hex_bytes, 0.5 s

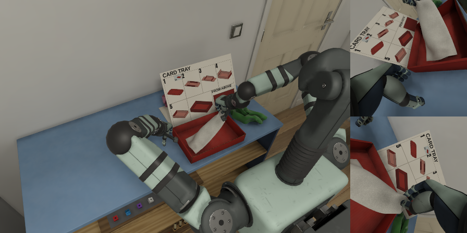R 219 750 783, 17 96 20, -55 -7 83, 1, tips 13 34 103, 19 48 105, 3 49 105, -11 43 102. L -35 823 682, 0 100 0, -30 0 -95, 61, tips 12 -2 104, 18 -76 106, 3 -76 106, -11 -77 102. Base. Camera 911, 0 71 71, 100 0 0

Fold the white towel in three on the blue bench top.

87A8324F57FF5EA7F2FFF8008008008008008008008008008008008007FC8058008008008003F1800800800800800800800800800800800800800800800
